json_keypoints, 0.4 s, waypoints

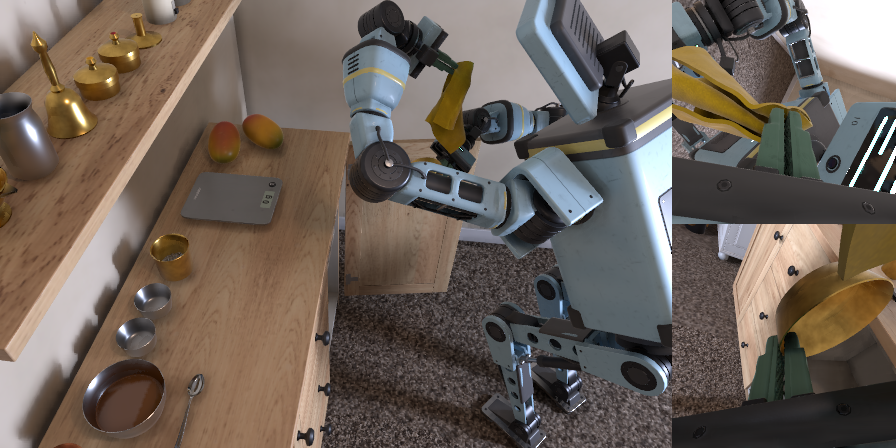R 410 196 806, -28 89 -35, 60 45 66, 4. L 441 173 1107, -28 -77 -57, -20 -54 82, 3. Camera -258 1027 1687, 56 -43 -71, -61 -79 0
{"right": {"points": [443.1, 88.2, 848.2, 402.4, 190.3, 798.5, 416.6, 200.9, 814.2]}, "left": {"points": [474.3, 265.3, 1175.4, 438.5, 166.7, 1116.0, 443.1, 179.2, 1097.0]}}

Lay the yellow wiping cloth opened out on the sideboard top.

{"right": {"points": [443.0, 88.1, 848.3, 403.5, 191.1, 799.9, 415.5, 200.0, 813.2]}, "left": {"points": [422.0, 329.7, 1203.0, 419.3, 225.6, 1142.4, 419.6, 237.1, 1126.0]}}
